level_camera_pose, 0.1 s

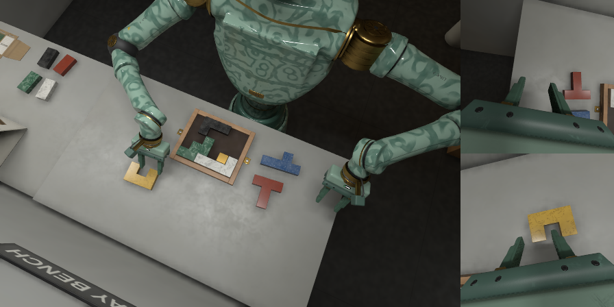R -262 902 228, -18 86 -48, -94 -1 35, 55. L 299 803 97, -24 87 -43, -88 0 48, 47. Base. Camera 1823, 1 96 30, 100 -1 0
R435725307482586452406499535055 L575701274476587457412500548047 B500500500

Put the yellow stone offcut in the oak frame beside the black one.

R434727307
